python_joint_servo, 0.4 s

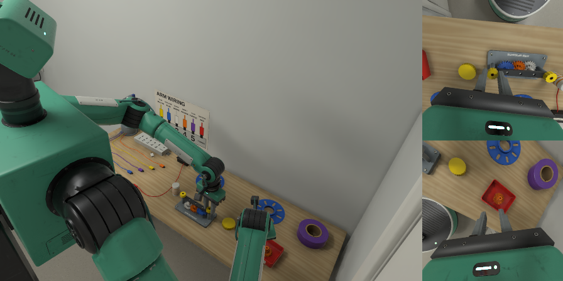R joints 0 46 -12 118 -142 78 -21, 506 -359 134, 41 8 -91, 71 -66 26, 29. L joints 69 0 -103 75 -107 72 -99, 529 -114 77, 0 0 -100, -3 100 0, 25. Torso joints 790. Base. Camera -59 -610 970, 61 53 -59, 68 -73 5
right.servo_j([0.000, 0.802, -0.213, 2.062, -2.478, 1.358, -0.365])
right.gripper.move(0.029)
left.servo_j([1.211, 0.001, -1.801, 1.301, -1.874, 1.261, -1.722])
left.gripper.move(0.025)
torso.move(0.790)
base.move(0.000, 0.000, 0.000)

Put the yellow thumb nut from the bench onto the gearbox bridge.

right.servo_j([0.000, 0.802, -0.214, 2.060, -2.478, 1.356, -0.366])
left.servo_j([1.209, 0.002, -1.801, 1.298, -1.873, 1.262, -1.725])
left.gripper.move(0.040)
